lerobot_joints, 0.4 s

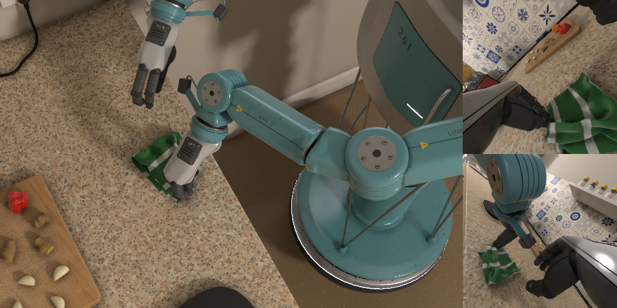R joints 38 31 -14 106 56 -68 -13, 568 -186 1009, 29 24 -93, 71 60 37, 31, tips 15 24 125, 21 70 126, 4 70 125. L joints 83 -11 -92 55 40 -91 95, 581 -31 916, 0 10 -100, -89 -46 -5, 0, tips 14 -41 125, 22 -47 124, 4 -47 126. Torso joints 316. Camera 788 434 2094, -24 -37 -90, -88 47 4
{"right_j1.pos": 38.4, "right_j2.pos": 30.7, "right_j3.pos": -14.3, "right_j4.pos": 105.6, "right_j5.pos": 56.5, "right_j6.pos": -68.4, "right_j7.pos": -13.3, "right_grip.pos": 33, "right_thumb_x.pos": 14.5, "right_thumb_y.pos": 23.5, "right_thumb_z.pos": 124.5, "right_index_x.pos": 21.1, "right_index_y.pos": 69.6, "right_index_z.pos": 125.7, "right_middle_x.pos": 4.0, "right_middle_y.pos": 69.9, "right_middle_z.pos": 125.2, "left_j1.pos": 83.5, "left_j2.pos": -10.6, "left_j3.pos": -92.4, "left_j4.pos": 54.9, "left_j5.pos": 39.9, "left_j6.pos": -90.7, "left_j7.pos": 94.6, "left_grip.pos": 0, "left_thumb_x.pos": 13.5, "left_thumb_y.pos": -41.3, "left_thumb_z.pos": 125.3, "left_index_x.pos": 21.6, "left_index_y.pos": -47.1, "left_index_z.pos": 124.4, "left_middle_x.pos": 4.3, "left_middle_y.pos": -47.2, "left_middle_z.pos": 125.6, "t1.pos": 316.2}

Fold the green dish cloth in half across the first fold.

{"right_j1.pos": 38.5, "right_j2.pos": 30.6, "right_j3.pos": -14.3, "right_j4.pos": 105.5, "right_j5.pos": 56.4, "right_j6.pos": -68.4, "right_j7.pos": -13.3, "right_grip.pos": 33, "right_thumb_x.pos": 14.7, "right_thumb_y.pos": 23.3, "right_thumb_z.pos": 124.5, "right_index_x.pos": 21.1, "right_index_y.pos": 69.7, "right_index_z.pos": 125.7, "right_middle_x.pos": 4.0, "right_middle_y.pos": 69.9, "right_middle_z.pos": 125.2, "left_j1.pos": 85.2, "left_j2.pos": -9.5, "left_j3.pos": -91.0, "left_j4.pos": 57.4, "left_j5.pos": 40.6, "left_j6.pos": -93.2, "left_j7.pos": 94.1, "left_grip.pos": 0, "left_thumb_x.pos": 16.5, "left_thumb_y.pos": -55.2, "left_thumb_z.pos": 120.9, "left_index_x.pos": 20.3, "left_index_y.pos": -39.9, "left_index_z.pos": 121.2, "left_middle_x.pos": 4.7, "left_middle_y.pos": -42.7, "left_middle_z.pos": 123.1, "t1.pos": 316.1}
